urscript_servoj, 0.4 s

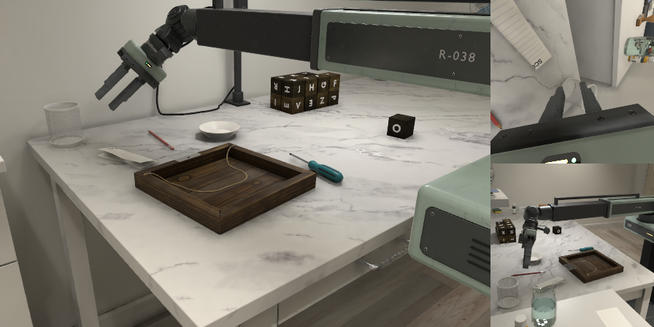R joints -5 305 46 -70 3, 944 248 120, 28 70 -66, -2 69 72, 32. Torso joints 539. Camera -65 609 368, 73 -57 -38, -61 -79 0
servoj([-0.0837, 0.305, 0.7946, -1.2248, 0.0438])
rq_move(181)
set_torso([0.539])

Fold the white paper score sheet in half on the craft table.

servoj([-0.0857, 0.306, 0.7808, -1.2272, 0.0492])
set_torso([0.554])
